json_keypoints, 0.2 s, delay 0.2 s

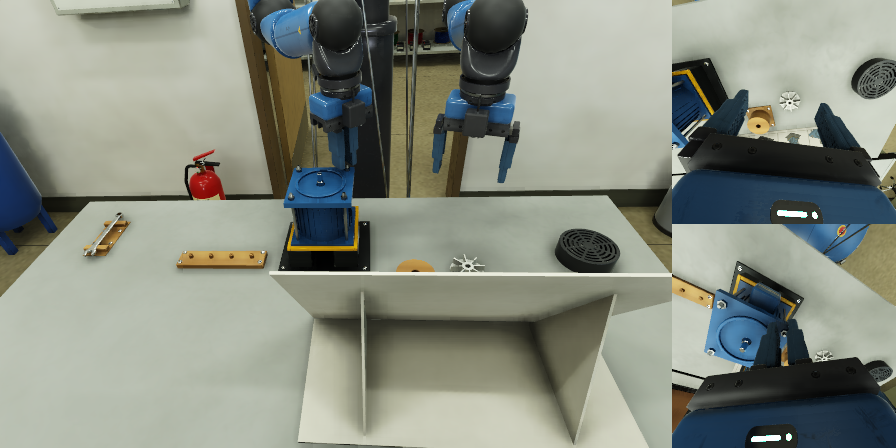R 418 -40 171, 0 0 -100, -60 80 0, 15. L 460 171 169, 0 0 -100, 34 94 0, 94. Camera 1042 -4 525, -78 -7 -63, -5 100 -6
{"right": {"points": [417.9, -40.4, 290.7, 428.1, -54.0, 170.6, 407.1, -26.4, 170.7]}, "left": {"points": [459.6, 171.1, 289.1, 478.8, 224.6, 169.0, 440.3, 117.3, 169.2]}}

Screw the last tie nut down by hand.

{"right": {"points": [419.1, -40.3, 283.5, 429.4, -53.9, 163.5, 408.2, -26.4, 163.6]}}
